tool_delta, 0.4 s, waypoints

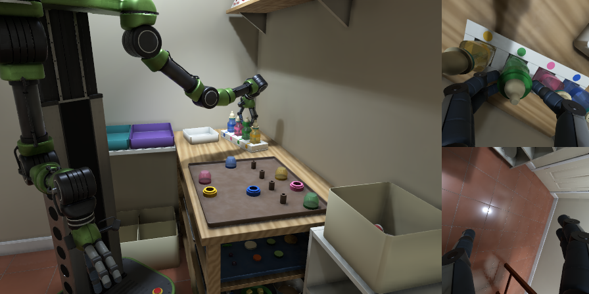R -268 520 553, 46 73 -50, 50 -68 -54, 126, tips 0 -75 146, 12 74 147, -12 74 147. L 149 417 1653, 0 100 0, -73 0 69, 47, tips 0 32 145, 12 -32 146, -12 -32 146. Base. Camera 1350, 0 32 95, 100 0 0

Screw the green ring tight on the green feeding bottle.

R499500500i500500500m500500500 L501500500500500508485t500491498i500507499m500507499 B500500500
